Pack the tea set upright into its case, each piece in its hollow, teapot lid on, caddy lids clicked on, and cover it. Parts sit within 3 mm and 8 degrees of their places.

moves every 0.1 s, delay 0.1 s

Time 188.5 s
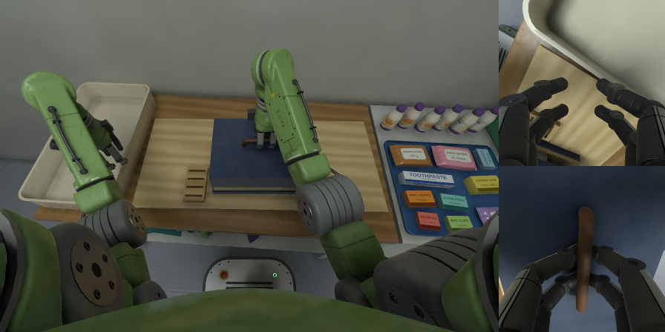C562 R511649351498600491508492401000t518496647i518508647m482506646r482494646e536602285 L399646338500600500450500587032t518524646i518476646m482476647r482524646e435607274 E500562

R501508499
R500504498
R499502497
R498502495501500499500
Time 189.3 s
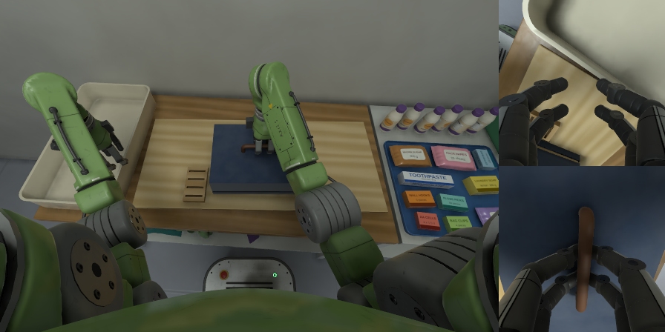C562 R509653349499600494508494400000t518496647i518508647m482506646r482494646e536606282 L399646338500600500450500587032t518524646i518476646m482476647r482524646e435607274 E500562

R501503500
R501503500
R501502500
R501500500m500495498
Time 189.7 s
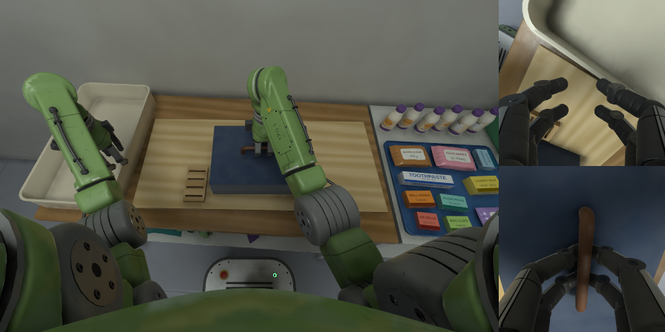C562 R509655350499600494508494400000t518496647i518508647m482506646r482494646e536607282 L399646338500600500450500587032t518524646i518476646m482476647r482524646e435607274 E500562

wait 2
R501500499t500502499i500496498m500498499r500501499
Rt500487501i500510500m500512501r500488501
R501499499t500477500i500525500m500526501r500473501
R501498499t500473500i500529500m500530501r500470501
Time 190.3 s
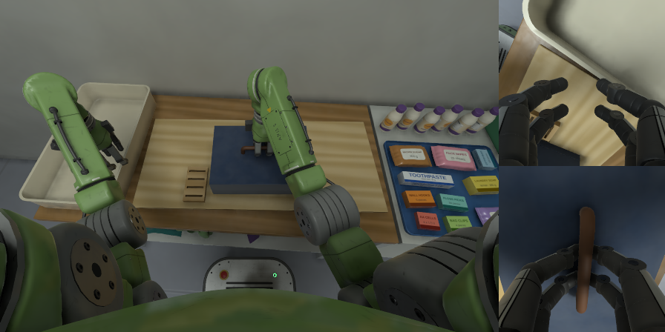C562 R509655350499600495508495400013t518485647i518515647m482515646r482485646e536607282 L399646338500600500450500587032t518524646i518476646m482476647r482524646e435607274 E500562

R501497499t500477499i500523500
R501494499
R501482499
R503469498m500502500r500498500
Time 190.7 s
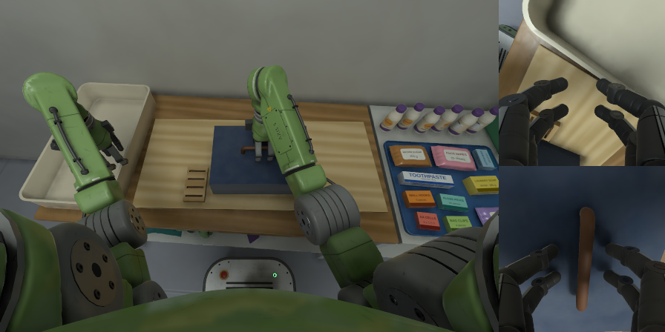C562 R509653350500600495508495400057t518463647i518537647m482537647r482463647e536605282 L399646338500600500450500587032t518524646i518476646m482476647r482524646e435607274 E500562

R510461497t500499500
R520461494501500499500
R534473491e512491489 Le500499501
R546487488502500499500
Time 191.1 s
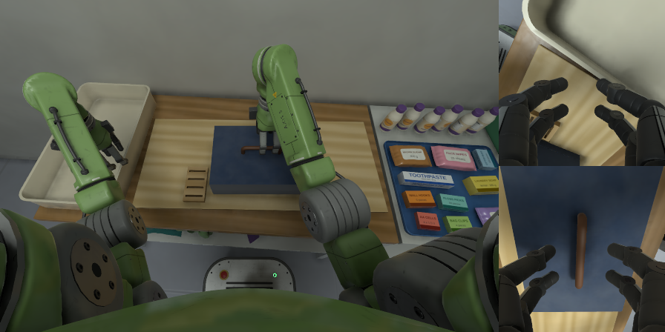C562 R515638348500600496508496400059t518462647i518538647m482538647r482462647e539597279 L399646338500600500450500587032t518524646i518476646m482476647r482524646e435607274 E500562

R552498488503500500500
R542501490
R522502494
R506501498500500499500
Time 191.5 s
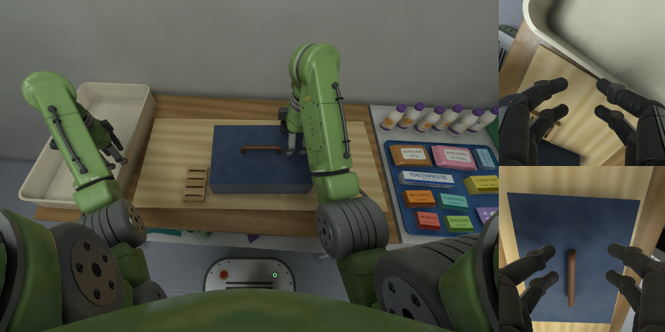C562 R532636345499600500507500400059t518462647i518538647m482538647r482462647e544601274 L399645338500600500450500587032t518524646i518476646m482476647r482524646e435606274 E500562

hold
hold
hold
hold
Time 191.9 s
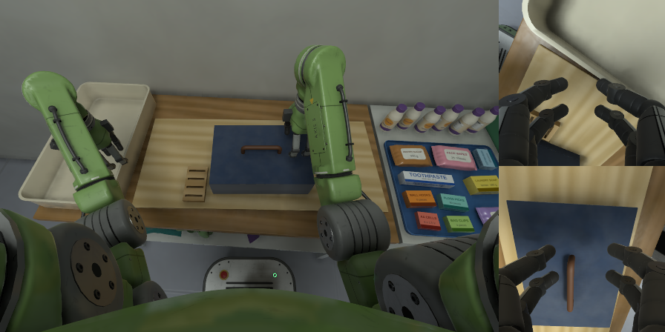C562 R533636345500600500507500400059t518462647i518538647m482538647r482462647e545601274 L399645338500600500450500587032t518524646i518476646m482476647r482524646e435606274 E500562

hold
hold
hold
hold
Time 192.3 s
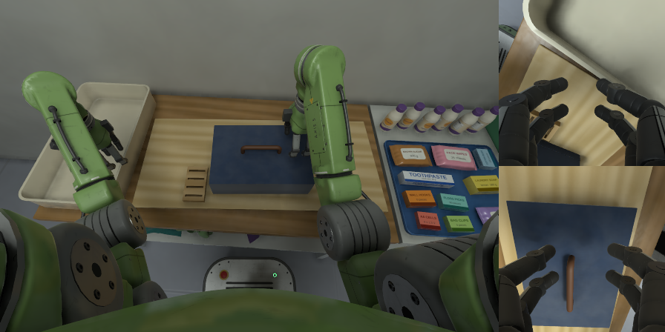C562 R533636345500600500507500400059t518462647i518538647m482538647r482462647e544601274 L399645338500600500450500587032t518524646i518476646m482476647r482524646e435606274 E500562

hold
hold
hold
hold
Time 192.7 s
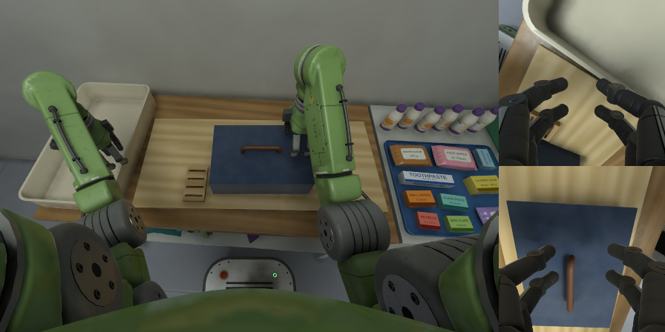C562 R533636345500600500507500400059t518462647i518538647m482538647r482462647e544601274 L399645338500600500450500587032t518524646i518476646m482476647r482524646e435606274 E500562

hold
hold
hold
hold
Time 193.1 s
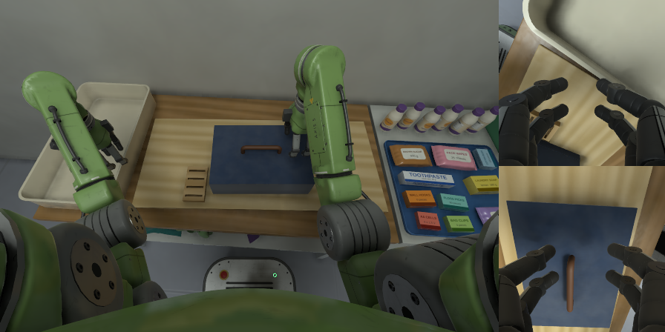C562 R533636345500600500507500400059t518462647i518538647m482538647r482462647e544601274 L399645338500600500450500587032t518524646i518476646m482476647r482524646e435606274 E500562

done
